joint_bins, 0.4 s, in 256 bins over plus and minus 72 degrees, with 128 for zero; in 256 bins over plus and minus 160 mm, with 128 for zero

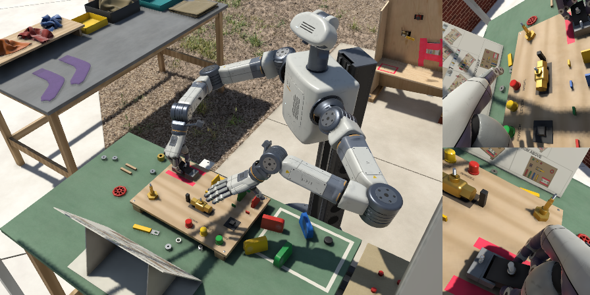R joints 68 29 -73 90 73 -60 22, 576 -7 910, -20 16 -97, 77 64 -6, 17, tips 15 24 124, 15 67 125, 7 45 63, -10 43 56, -22 42 51. L joints 38 83 -31 132 74 -66 28, 442 298 1008, 0 0 -100, -94 35 0, 96, tips 17 31 114, 27 -143 97, 4 -154 102, -18 -145 97, -38 -123 85. Torso joints 680. Base. Camera 715 1161 2013, -19 -73 -65, -96 27 -3

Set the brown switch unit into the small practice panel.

127 129 128 131 123 128 136 6 128 128 128 128 128 128 128 128 128 128 128 128 128 128 128 128 128 128 128 128 128 128 255 128 128 128 128 128 128 128 128 128 128 128 128 128 128 128 128 128 128 128
